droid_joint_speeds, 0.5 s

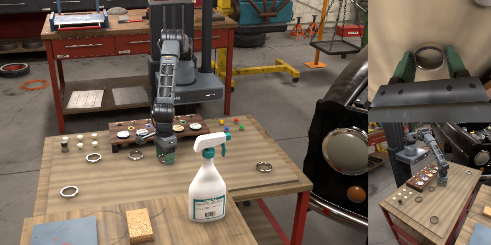R joints 19 61 70 0 48 54, 599 -184 27, 1 -1 -100, -96 -30 0, 59. Torso joints 528. Base. Camera 1904 -407 845, -87 20 -45, 23 97 0

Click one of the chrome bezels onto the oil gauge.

[0.00, -0.07, 0.04, 0.00, 0.03, -0.02, 0.51, 0.000, 0.000, 0.000, 0.000]
